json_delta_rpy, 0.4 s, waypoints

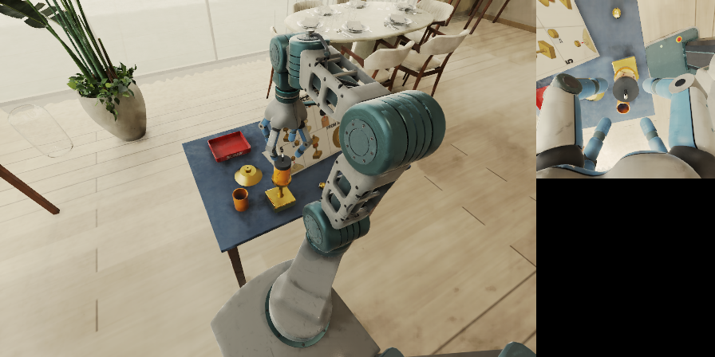R 404 -194 290, 0 0 -100, -41 91 0, 77, tips 0 -48 157, 48 0 157, 0 48 157, -48 0 157. Base. Camera 5 121 744, 54 -35 -77, -55 -84 0

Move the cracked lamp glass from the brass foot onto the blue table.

{"arm": {"position": {"x": 0.2, "y": -0.1, "z": -88.2}, "rotation": {"roll": 0.0, "pitch": 0.1, "yaw": 0.0}, "thumb": {"thumb_x": 0.0, "thumb_y": -0.1, "thumb_z": -0.1}, "index": {"index_x": 0.7, "index_y": 0.0, "index_z": -0.3}, "middle": {"middle_x": 0.0, "middle_y": 0.7, "middle_z": -0.4}, "ring": {"ring_x": -1.1, "ring_y": 0.0, "ring_z": -0.4}}}
